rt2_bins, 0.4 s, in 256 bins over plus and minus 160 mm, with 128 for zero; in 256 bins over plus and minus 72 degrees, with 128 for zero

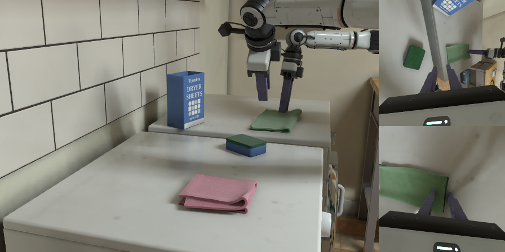R 581 -322 19, 9 20 -98, -5 -98 -20, 42. L 599 89 160, 0 -62 -79, 0 -79 62, 30. Camera 458 1161 358, 30 -92 -27, -95 -31 0

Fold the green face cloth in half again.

0 128 128 128 128 128 128 252 128 128 128 128 128 128 194
